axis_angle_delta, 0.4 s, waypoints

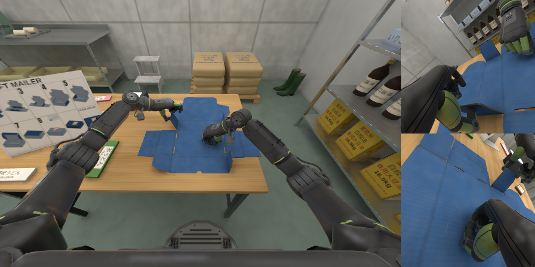R 499 -47 -2, -1 1 -100, 33 94 1, 0, tips 18 41 106, 20 50 107, 6 43 68, -10 40 61, -21 40 55. L 633 129 67, 16 -42 -90, -33 83 -44, 29, tips 15 -16 107, 16 -78 107, 7 -44 74, -10 -41 65, -21 -40 59. Base. Head 0 49. Camera 100 1 538, 66 0 -75, 0 -100 0

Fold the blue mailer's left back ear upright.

right position: -0.1 -0.1 -0.5; rotation: -0.85 0.53 -0.05 0.5; thumb: 0.4 2.2 -1.7; index: 0.5 -1.9 -1.6; middle: 0.0 0.0 -0.4; ring: 0.0 0.1 -0.3; little: 0.0 0.0 -0.2
left position: -0.1 -6.0 -0.9; rotation: 0.88 0.46 0.11 1.3; gripper: 2.6; thumb: 0.1 -0.3 0.0; index: 0.0 0.3 0.0; middle: 0.0 0.0 0.0; ring: 0.0 0.0 0.0; little: 0.0 0.0 0.0
base: 0.0 0.0 0.0
